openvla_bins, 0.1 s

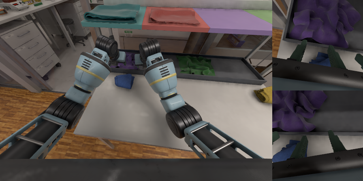R 44 -157 611, -5 6 100, 100 -6 6, 55. L -104 -177 624, 10 6 99, 99 13 -11, 56. Base. Head 0 52. Camera 1276, 0 -62 -78

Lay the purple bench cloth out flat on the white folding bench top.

128 128 128 128 128 128 127 128 128 128 128 128 128 129 130 131 131 128 128
